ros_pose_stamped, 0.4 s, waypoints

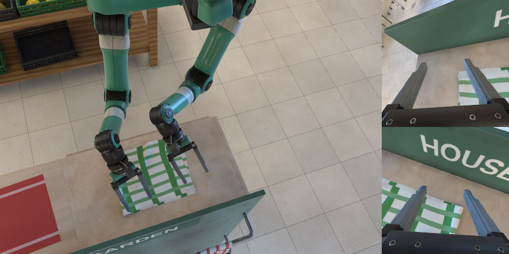R 463 -236 1241, 66 23 -72, 34 -94 1, 73. L 429 -30 1278, 70 32 -64, 15 -94 -31, 73. Base. Camera 810 -250 2488, -41 19 -89, 27 96 8
right_pose: {position: {x: 0.4632, y: -0.2359, z: 1.2411}, orientation: {x: -0.912, y: -0.162, z: -0.371, w: 0.062}}
right_gripper: {position: 0.0733}
left_pose: {position: {x: 0.4291, y: -0.0303, z: 1.2776}, orientation: {x: -0.904, y: -0.007, z: -0.389, w: 0.176}}
left_gripper: {position: 0.0732}
base: {forward: 0.0000, left: 0.0000, turn_left: 0.000}

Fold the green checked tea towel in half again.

right_pose: {position: {x: 0.4590, y: -0.2507, z: 1.2440}, orientation: {x: -0.915, y: -0.123, z: -0.380, w: 0.049}}
left_pose: {position: {x: 0.4454, y: -0.0673, z: 1.2445}, orientation: {x: -0.945, y: -0.036, z: -0.326, w: 0.012}}
base: {forward: 0.0000, left: -0.0004, turn_left: 0.000}
